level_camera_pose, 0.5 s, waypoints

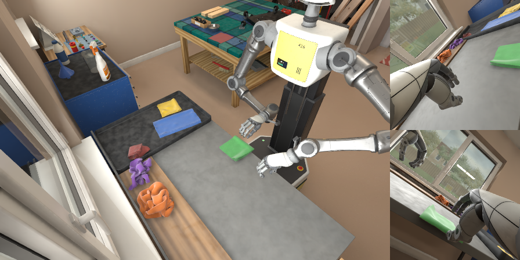R 238 1013 918, -60 67 -44, -54 -74 -39, 52, tips 13 16 134, 25 84 135, 6 84 135, -12 85 131. L 278 938 613, -18 98 0, 98 18 3, 30, tips 15 -28 134, 25 -74 135, 7 -74 135, -11 -74 131. Base. Camera 1061, -5 72 70, 100 7 0
R559753480440567456446426461052t500500500i500500500m500500500r500500500 L569734403482598500598518503030t500500500i500500500m500500500r500500500 B500500500

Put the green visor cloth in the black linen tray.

R563764481431551449459414470052 L569734403482598500598518503031i500500501r500499500
